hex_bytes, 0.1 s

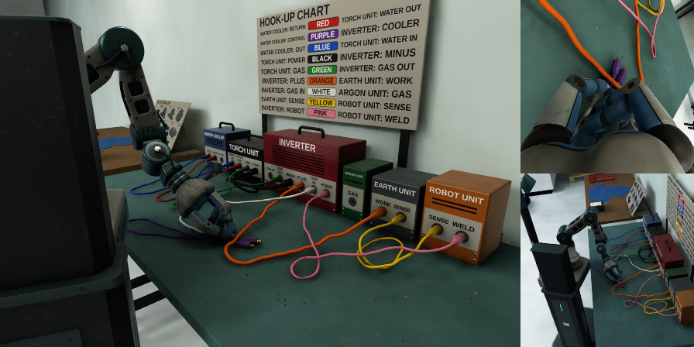R -89 367 751, 70 64 -31, -41 0 -91, 0, tips 0 -13 157, -12 0 129, 0 6 156, 23 0 97. Base. Camera 391, -1 28 96, 100 2 0

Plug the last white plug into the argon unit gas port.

800800800800800800FFF800800800800800800800800800800800800800800800
